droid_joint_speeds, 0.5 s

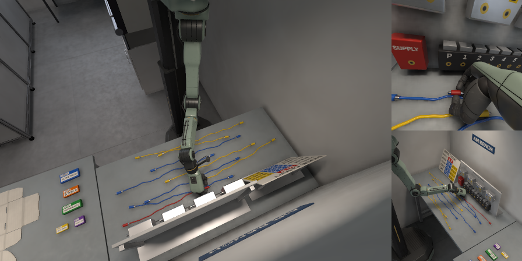R joints 35 13 84 22 -63 3, 621 -244 864, 18 37 -91, 83 -55 -5, 7, tips 22 37 129, 24 75 131, 8 52 90, -13 49 80. Torso joints 739. Base. Camera 796 -404 1968, -42 24 -87, 51 86 -1

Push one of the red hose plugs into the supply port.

[0.01, -0.03, 0.03, 0.00, 0.00, -0.01, 0.94, 0.000, 0.000, 0.000, 0.000, 0.000, 0.000, 0.000, 0.000, 0.000, 0.000, 0.000, 0.000, 0.000, 0.000, 0.000, 0.000]
